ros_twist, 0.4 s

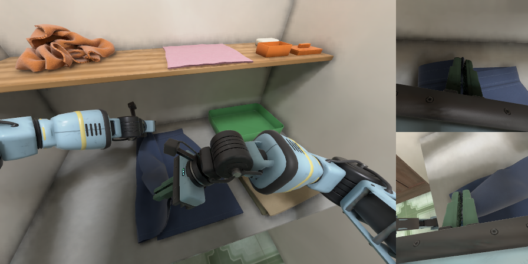R 358 83 974, -4 76 -65, 100 5 0, 5. L 740 208 882, 78 -2 -62, -3 -100 0, 6. Base. Head -3 42. Camera 195 -4 1324, 74 -4 -67, -5 -100 0

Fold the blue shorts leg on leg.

right_twist: {linear: {x: 0.017, y: -0.086, z: -0.018}, angular: {x: -0.03, y: 0.00, z: 0.00}}
right_gripper: {position: 0.007}
left_twist: {linear: {x: 0.010, y: -0.048, z: 0.000}, angular: {x: 0.02, y: -0.01, z: 0.04}}
left_gripper: {position: 0.007}
cmd_vel: {linear: {x: 0.000, y: 0.000}, angular: {z: 0.000}}
head: {pan: 0.00, tilt: 0.00}
